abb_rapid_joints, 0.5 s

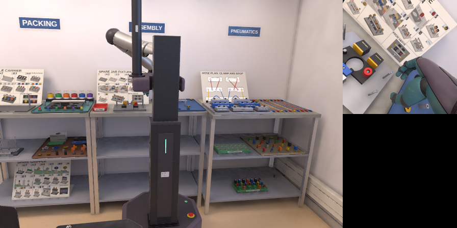R joints -60 72 -59 128 140 56 -105, 463 73 116, 2 0 -100, 97 23 2, 40, tips 15 20 125, 24 74 126, 6 75 126, -10 40 66, -22 39 59. Torso joints 839. Base. Camera -1489 186 472, 96 -15 -25, -15 -99 3
MoveAbsJ [-60.1,71.9,-59.2,128.0,140.5,55.7,-104.8], vmax, fine, tool0;
g_MoveTo 39.9;
Set_thumb [15.0,19.8,124.8];
Set_index [23.7,74.3,125.5];
Set_middle [6.2,75.0,125.6];
Set_ring [-9.9,40.1,65.9];
Set_little [-21.6,39.4,59.3];
Set_torso [839.1];
Set_base [0.0,0.0,0.0];

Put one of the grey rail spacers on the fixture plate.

MoveAbsJ [-39.0,80.0,-59.2,113.8,136.5,61.4,-106.3], vmax, fine, tool0;
g_MoveTo 28.0;
Set_thumb [15.5,23.4,124.7];
Set_index [23.7,70.1,125.8];
Set_middle [6.2,69.9,125.4];
Set_ring [-9.9,40.2,65.9];
Set_little [-21.0,39.4,59.3];
Set_base [-0.1,0.0,0.0];
